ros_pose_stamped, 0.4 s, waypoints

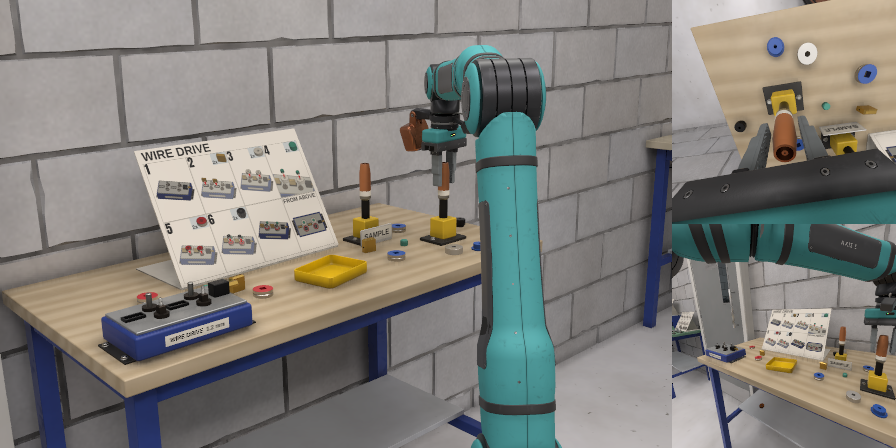R 715 -298 147, 0 1 -100, -32 95 0, 38. Camera -772 703 517, 87 -42 -26, -44 -90 -3
pose: {position: {x: 0.7154, y: -0.2980, z: 0.1467}, orientation: {x: -0.161, y: 0.987, z: 0.002, w: 0.002}}
gripper: {position: 0.0380}

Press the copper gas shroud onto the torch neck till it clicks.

pose: {position: {x: 0.7157, y: -0.2975, z: 0.1874}, orientation: {x: -0.161, y: 0.987, z: 0.001, w: 0.004}}
gripper: {position: 0.0494}
